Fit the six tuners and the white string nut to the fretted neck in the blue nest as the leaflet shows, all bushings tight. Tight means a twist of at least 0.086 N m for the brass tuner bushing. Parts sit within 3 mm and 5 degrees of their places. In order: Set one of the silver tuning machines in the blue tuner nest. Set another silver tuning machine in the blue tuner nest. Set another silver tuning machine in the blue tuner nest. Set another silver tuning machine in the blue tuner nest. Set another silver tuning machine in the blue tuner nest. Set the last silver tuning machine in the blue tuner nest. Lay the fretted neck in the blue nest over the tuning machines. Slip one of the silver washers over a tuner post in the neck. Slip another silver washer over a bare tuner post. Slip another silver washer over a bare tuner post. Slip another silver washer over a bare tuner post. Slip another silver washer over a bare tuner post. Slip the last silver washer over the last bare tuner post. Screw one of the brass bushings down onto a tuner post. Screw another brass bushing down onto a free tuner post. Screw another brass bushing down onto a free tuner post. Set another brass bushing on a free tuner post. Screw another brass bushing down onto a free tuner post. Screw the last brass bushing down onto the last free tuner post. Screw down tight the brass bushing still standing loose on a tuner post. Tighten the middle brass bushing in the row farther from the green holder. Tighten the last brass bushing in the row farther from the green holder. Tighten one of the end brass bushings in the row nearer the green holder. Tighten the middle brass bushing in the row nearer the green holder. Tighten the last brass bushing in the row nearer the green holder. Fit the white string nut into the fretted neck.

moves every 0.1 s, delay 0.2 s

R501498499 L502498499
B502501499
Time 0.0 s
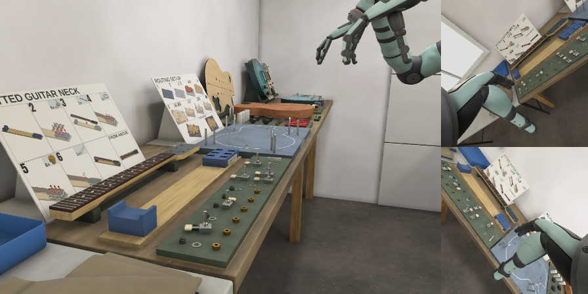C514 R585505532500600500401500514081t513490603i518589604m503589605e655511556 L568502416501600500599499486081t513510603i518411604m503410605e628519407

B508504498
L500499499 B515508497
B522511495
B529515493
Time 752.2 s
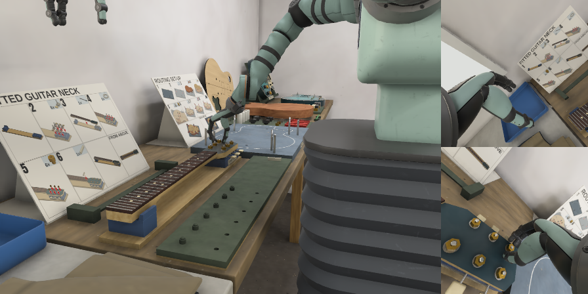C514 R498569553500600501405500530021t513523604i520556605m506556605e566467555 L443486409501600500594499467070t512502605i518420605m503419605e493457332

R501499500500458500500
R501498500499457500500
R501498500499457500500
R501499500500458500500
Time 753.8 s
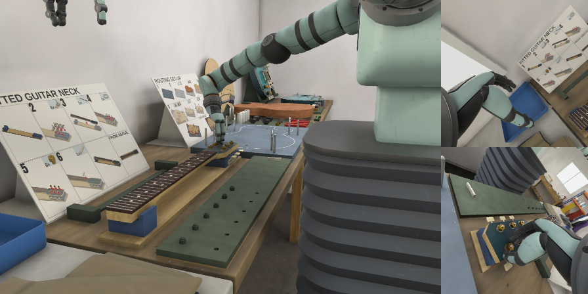C514 R498569553500600499518499402021t513522604i520556605m506556605e542494535 L443486408501600500594499467070t512502605i518420605m503419605e493457332

hold
Rt500504500i500496500m500495500
Rt500503500i500496500m500495500
Rt500503500i500496500
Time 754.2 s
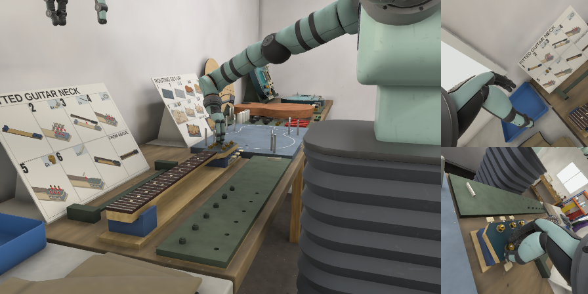C514 R498569553500600499518499402013t513526604i520552605m506551605e542494535 L443486409501600500594499467070t512502605i518420605m503419605e493457332

Rt500499500i501500500m499500500
Rt500504499i500499499m499498499
Rt501509498i499496499m500496498
Rt501509497m500495498
Ri499496499
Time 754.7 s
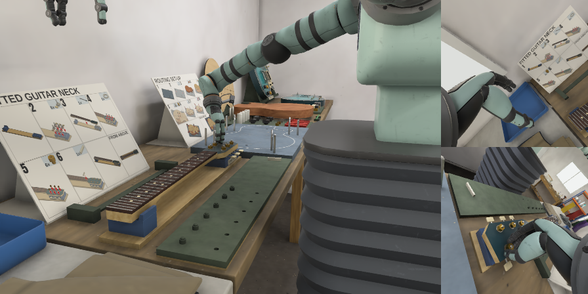C514 R498569553500600499518499402008t513528604i520549605m505549605e542494535 L443486409501600500594499467070t512502605i518420605m503419605e493457332

Rt500507498
hold
hold
hold
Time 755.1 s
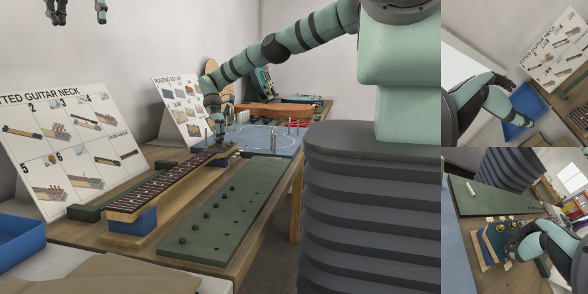C514 R498569553500600499517499402001t514532603i519547604m505546604e542494535 L443486409501600500594499467070t512502605i518420605m503419605e493457332

R502498499500511500500t500505498i500497499
R502499499500524500500t500502499i500499500m500499500
R502499498500536500500t500501500
R502498499500546501500t500502500
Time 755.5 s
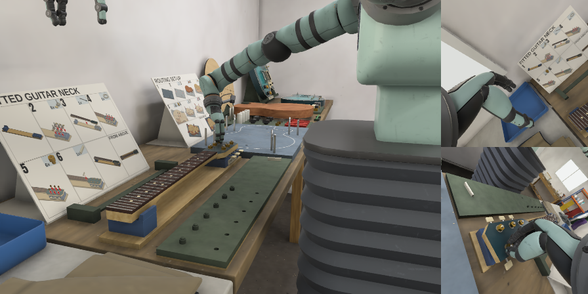C514 R498569553501600500505500400000t513533603i520546604m505545603e546488541 L443486408501600500594499467070t512502605i518420605m503419605e493457332

R501498499500549501500t500504499
R501498499499550501500t501505498i500499500
R500498499499550501500t501506498m500498499
R500498499500550501500
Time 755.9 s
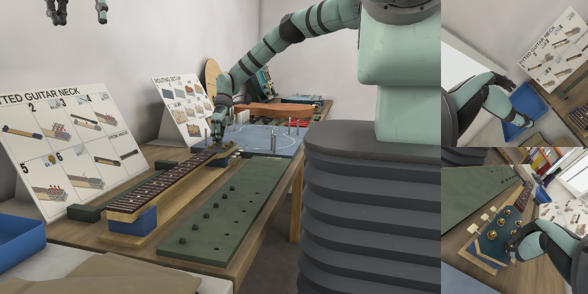C514 R498569553500600500441500419000t513532603i519545604m505545604e563475554 L444486409501600500594499467070t512502605i518420605m503419605e493457332

R500498499500550501500
R500498499500549501500
R500498499500549500500
R500499499500549500500
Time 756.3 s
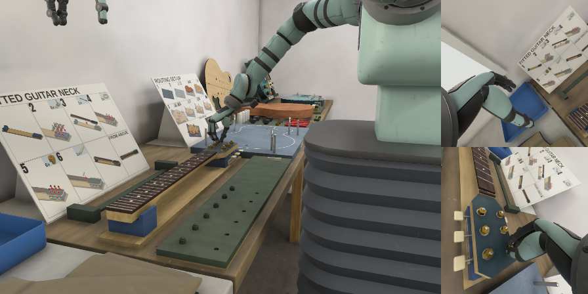C514 R498569553499600499401499483000t513532603i520545604m505544604e567467556 L443486409501600500594499467070t512502605i518420605m503419605e493457332

R500499499500549500500i499498499
R500499499500549500500t501506498
R500499500501549499500
R500498500501549499500i500499500m500498499e478514489
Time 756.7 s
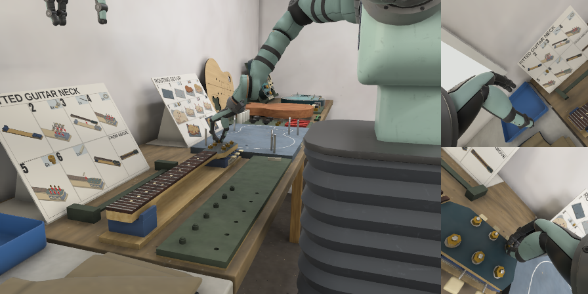C514 R498569553499600499417500556000t512533603i519545604m505544604e561466553 L443486409501600500594499467070t512502605i518420605m503419605e493457332

R500498500501549499500e476514486
R500499500500548499500e472511482
R500498499500540500500
R500499499501530500500
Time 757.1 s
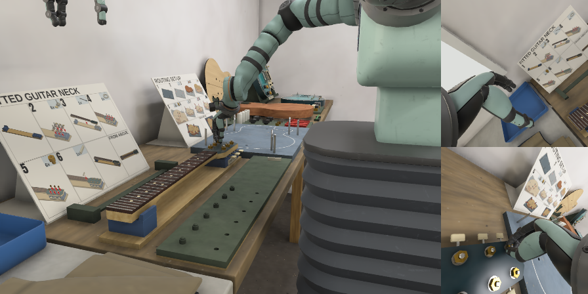C514 R498569553499600500478500598000t513533603i520545605m505545604e551471548 L443486408501600500594499467070t512502605i518420605m503419605e493457332

R500499500501516500500
hold
R501499500500501500500t501504499
hold
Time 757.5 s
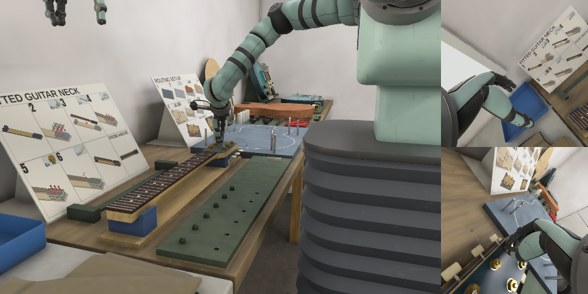C514 R498569553499600500515500599000t512534603i520545605m505545604e547473544 L443486408501600500594499467070t512502605i518420605m503419605e493457332

hold
hold
Rt502504499
R501499501t502503499
Rm500498500
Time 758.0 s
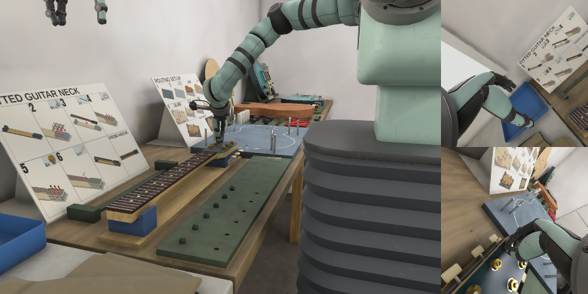C514 R498569553499600500516500599000t512534603i520545605m505545604e546473544 L443486408501600500594499467070t512502605i518420605m503419605e493457332

Rm500499500
Ri500499500
Rt500503499
Rt500502500
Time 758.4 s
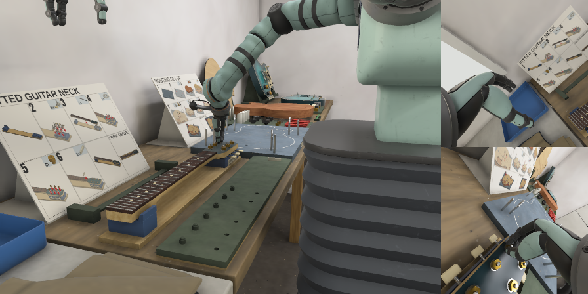C514 R498569553499600500516500599000t514533603i520545605m505544604e546473544 L443486408501600500594499467070t512502605i518420605m503419605e493457332

Rt500501500i499500500
Rt500501500i499500500
Rt500499500i500501500m500501500
Rt500498500i501502500m500502500
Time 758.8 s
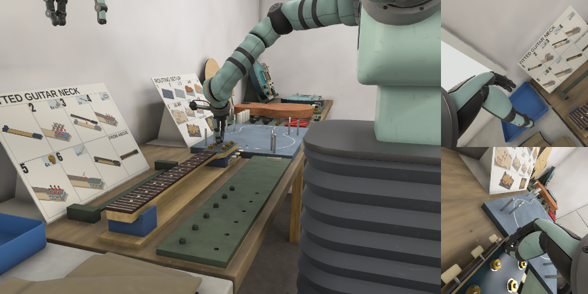C514 R498569553499600500516500599000t513532604i519545605m505544604e546473544 L443486408501600500594499467070t512502605i518420605m503419605e493457332

Rt500498500i501503500m500503500
Rt500497500i500504500m500504500
Rt500493500i501510500m500510500
Ri500508501m500509501
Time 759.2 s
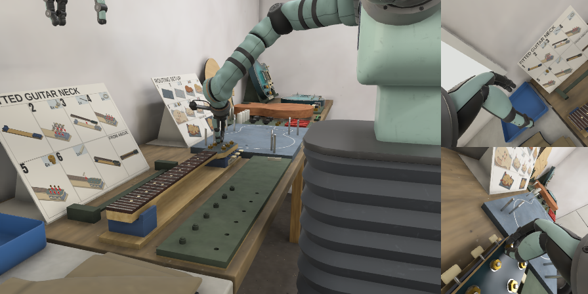C514 R498569553499600500516500599005t513530604i520548605m505547604e546473544 L443486408501600500594499467070t512502605i518420605m503419605e493457332

hold
Rt499497501
R501498500500494500500
R501498500500484500500m500501500
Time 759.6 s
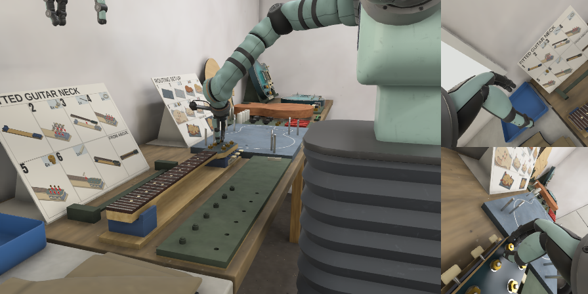C514 R498569553499600500516500599019t513524604i520556606m505555605e546473544 L443486408501600500594499467070t512502605i518420605m503419605e493457332

R501499500500473500500
R501499500500463500500
R502499500500457501500e524494515
R502499500500455501500e524493514
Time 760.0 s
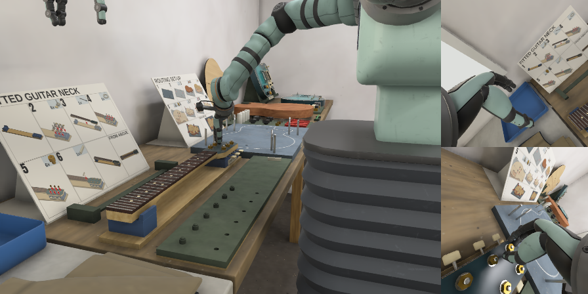C514 R498569553500600500476500597021t512523605i520556606m505556605e553471549 L443486408501600500594499467070t512502605i518420605m503419605e493457332

R501499500500455500500e524494513
R501499500499456500500e522496511
R501499500499456501500e519495508
R500499501500455501500
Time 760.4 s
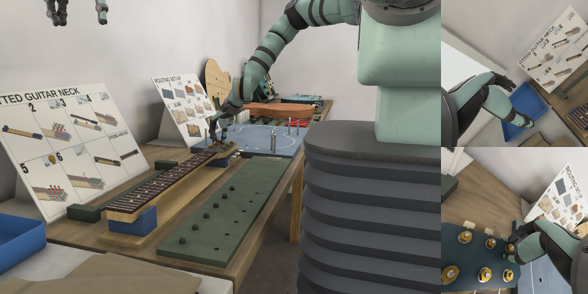C514 R498569553500600500420500560021t513523605i520556606m505556605e563468554 L443487408501600500594499467070t512502605i518420605m503419605e493457332

R501499501500455500500
R502499500499455500500
R502498500499455501500
R501499500499456500500
